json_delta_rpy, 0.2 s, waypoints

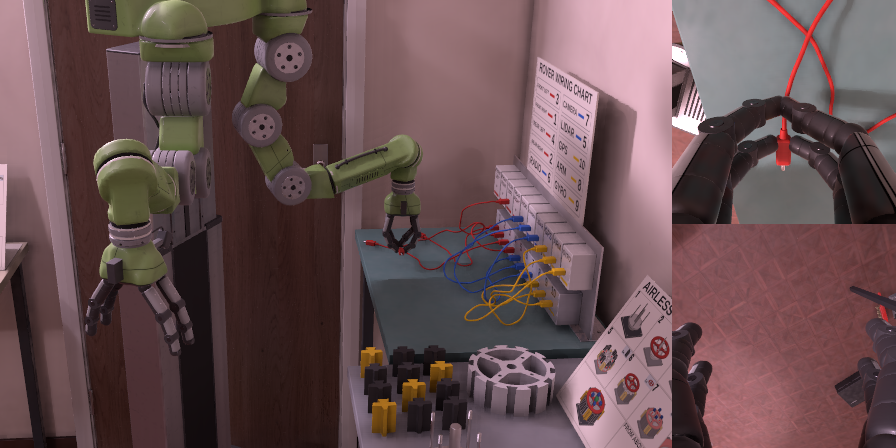R 296 -618 297, 0 0 -100, 100 7 0, 126, tips 18 -74 147, 18 74 147, -18 74 147, -18 -74 147. L 302 416 53, 0 -1 -100, 90 44 0, 0, tips 19 1 146, 18 -5 147, -18 -11 146, -18 12 146. Base. Camera 1062 -1501 918, -41 83 -37, 89 45 1

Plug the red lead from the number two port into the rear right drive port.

{"right": {"position": {"x": 0.0, "y": -0.1, "z": 0.0}, "thumb": {"thumb_x": 0.0, "thumb_y": 0.1, "thumb_z": 0.0}, "index": {"index_x": 0.0, "index_y": -0.1, "index_z": 0.0}, "middle": {"middle_x": 0.0, "middle_y": -0.1, "middle_z": 0.0}, "ring": {"ring_x": 0.0, "ring_y": 0.1, "ring_z": 0.0}}, "left": {"position": {"x": 10.2, "y": 4.8, "z": 11.4}, "rotation": {"roll": 0.1, "pitch": 0.1, "yaw": 8.7}, "thumb": {"thumb_x": 0.3, "thumb_y": -28.6, "thumb_z": -20.2}, "index": {"index_x": 0.0, "index_y": 42.2, "index_z": -34.2}, "middle": {"middle_x": 0.0, "middle_y": 41.2, "middle_z": -28.5}, "ring": {"ring_x": 0.0, "ring_y": -40.7, "ring_z": -28.5}}}
